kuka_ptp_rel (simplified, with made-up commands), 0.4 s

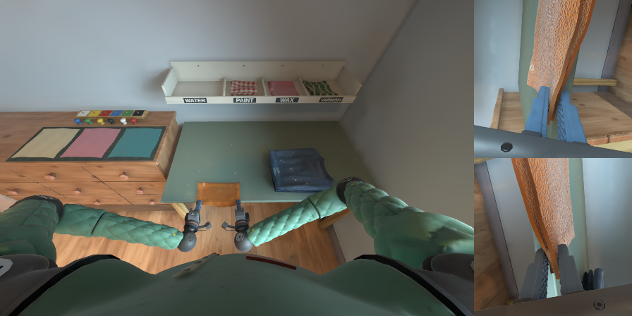R joints 44 27 -121 110 -43 -95 22, 476 -6 767, 95 11 -28, 27 10 96, 14. L joints 39 50 -116 115 -54 -81 26, 474 209 768, 95 -9 -28, -28 9 -96, 12. Torso joints 868. Base. Head 0 52. Camera 135 3 1620, 61 0 -79, 0 -100 0

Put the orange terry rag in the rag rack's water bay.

R: PTP_REL {A1 0.09, A2 0.16, A3 0.04, A4 0.34, A5 0.03, A6 -0.06, A7 -0.22}
R: GRIP(6.8)
L: PTP_REL {A1 -0.03, A2 0.11, A3 0.06, A4 0.20, A5 -0.25, A6 -0.11, A7 -0.03}
L: GRIP(6.8)
